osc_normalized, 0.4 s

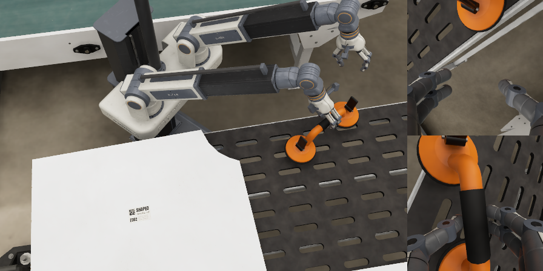R 733 84 129, 48 14 -87, 86 -29 42, 24, tips 0 -21 144, 12 20 146, -12 20 146. L 692 306 184, 37 7 -93, -92 -15 -37, 60, tips 0 39 146, 12 -38 147, -12 -38 147. Camera 789 -685 1332, -28 34 -90, 80 60 -2

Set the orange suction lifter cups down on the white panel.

[-0.268, -0.493, 0.029, 0.001, 0.002, -0.048, 0.86, 0.000, 0.000, 0.000, 0.000, 0.000, 0.000, 0.000, 0.000, 0.000, -0.122, -0.398, 0.016, -0.043, -0.031, -0.101, 0.05, 0.000, 0.000, 0.000, 0.000, 0.000, 0.000, 0.000, 0.000, 0.000]
